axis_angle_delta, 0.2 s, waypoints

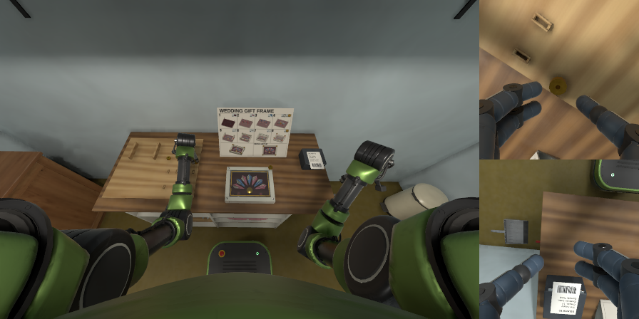R 391 -473 1030, -1 0 -100, -18 98 0, 31, tips 0 -25 145, 12 24 147, -12 24 146. L 623 269 870, 0 0 -100, 87 49 0, 35, tips 0 27 145, 12 -26 146, -12 -26 147. Base. Head 0 57. Camera 116 -3 1654, 53 0 -85, 0 -100 0

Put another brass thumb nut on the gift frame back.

right position: 0.0 0.0 0.0; gripper: 3.1; thumb: 0.0 -0.1 0.0; index: 0.0 -0.1 0.0; middle: 0.0 0.0 0.0
left position: 0.0 0.1 -0.6; rotation: 0.65 -0.75 0.11 0.4; thumb: 0.0 0.0 0.0; index: 0.0 0.0 0.0; middle: 0.0 -0.1 0.0
base: 0.0 0.0 0.0
